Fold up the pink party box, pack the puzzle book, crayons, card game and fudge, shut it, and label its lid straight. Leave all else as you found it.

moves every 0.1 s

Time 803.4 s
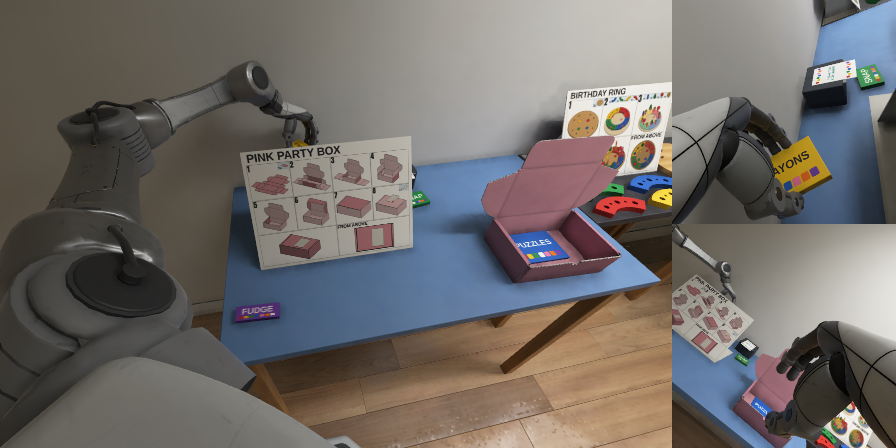C546 R635565270484588544469453583048t513519634i525583635m507583635r489584631e625524147 L478615440508599491428500431053t513486634i524417635m507416635r489416631e410564355 E534546

R499480499e502480502 L499478499t499481497e502481501
R499479499e502479502 L500479499t499481497e502480501
R500479499e502479502 L500478499t499481497e503480501
R500478499e502478502 L500477499t499481497e502480501
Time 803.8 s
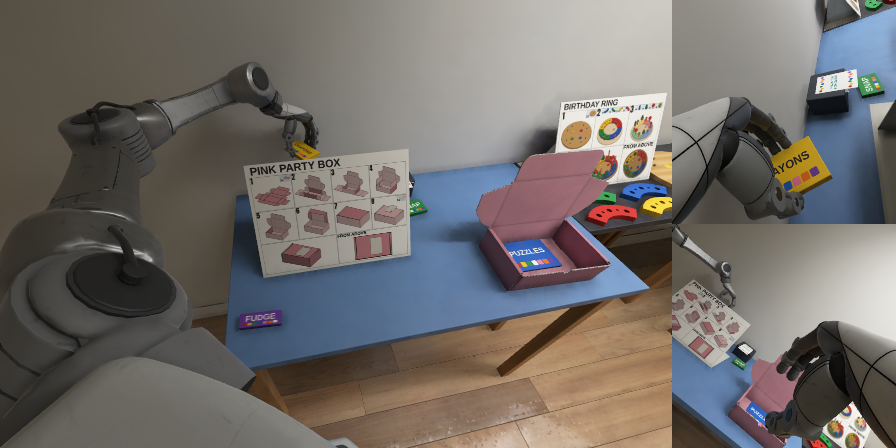C546 R635565270484588544469453582048t513519634i525583635m507583635r489584631e625524147 L478616440508599491428500431053t513486634i524417635m507416635r489416631e410564355 E534546

R500477499e501478502 L500477498t499481497e502479501
R499479498e501480502 L500479498t499481497i500510498e502481501
R499481498e502481502 L499480499t499481497e503483501
R500479499e502479502 L499479499t499481498e503481501
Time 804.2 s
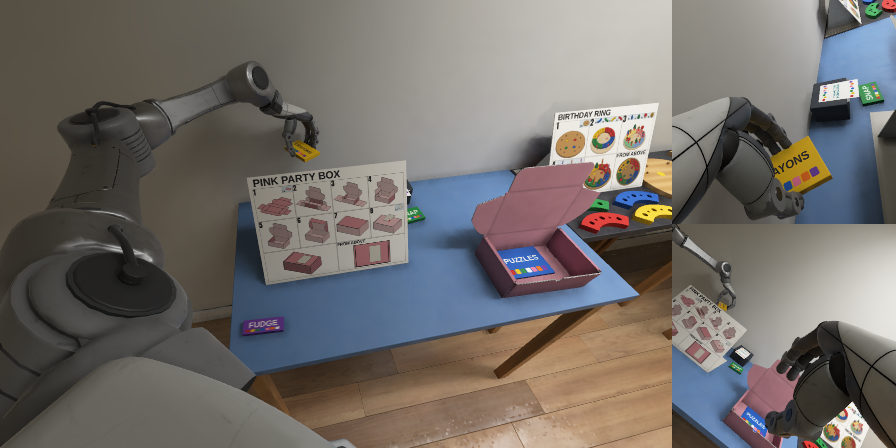C546 R635565270484588544469453582048t513519634i525583635m507583635r489584631e625524147 L478615440508599491428500431053t513486634i525417635m507416635r489416631e409564355 E534546

R500478499e502478503 L500477499t499481498e502479501
R499480499e502479502 L500479499t499481498i499509499e502480501
R499479499e502479502 L499478499t499481497r500503500e502480501
R500477499e502479502 L499477498t499481497e502480501
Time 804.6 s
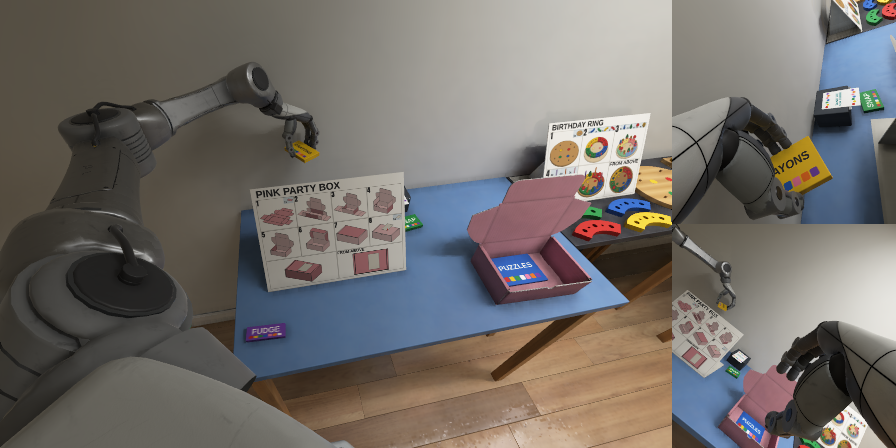C546 R635565270484588544469453582048t513519634i525583635m507583635r489584631e625524147 L478616440508599491428500431053t513486634i525417635m507416635r489416631e409564355 E534546

R500478498e502479502 L500477498t499481497e502480501
R499481498e502478502 L500480499t499482498e503481501
R499485499e502479503 L500485499t499482498e503483501
R500490499e502486503 L499490499t499482498e503489501
